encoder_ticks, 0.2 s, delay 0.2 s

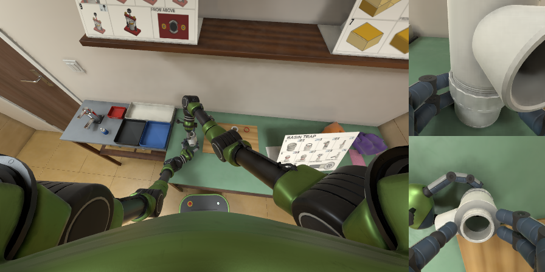R joints -28 39 42 27 -112 43, 542 77 941, 0 0 -100, 98 -20 0, 45, tips 0 -32 145, 12 31 147, -12 31 147. L joints -4 1 45 111 -56 -38, 538 80 827, 94 -24 -24, -25 -97 0, 53, tips 0 37 145, 12 -35 146, -12 -31 146. Torso joints 778. Base. Camera 98 0 1764, 46 -1 -89, -2 -100 0
1728,2494,2530,2350,777,2538,45,0,-32,145,12,31,147,-12,31,147,2003,2061,2557,3311,1416,1612,53,0,37,145,12,-35,146,-12,-31,146,778,0,0,2048

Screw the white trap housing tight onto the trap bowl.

1730,2492,2533,2357,782,2554,33,0,-25,145,12,24,147,-12,23,147,2003,2061,2558,3311,1416,1613,39,0,12,140,12,-14,142,-12,-11,141,778,0,0,2048
